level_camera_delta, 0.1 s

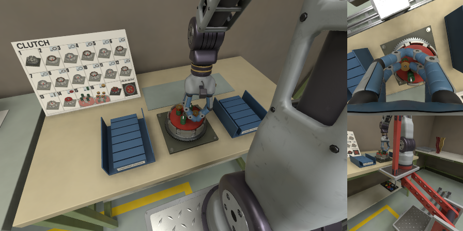R 79 398 348, 0 97 -24, -100 0 2, 0, tips 18 -3 145, 18 6 146, -18 16 146, -18 -17 146. Base. Head -19 49. Camera 1374, 0 76 65, 100 0 0

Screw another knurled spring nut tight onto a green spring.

R500499500500501500520t500480502i500517501m500507501r500494501 B500500500
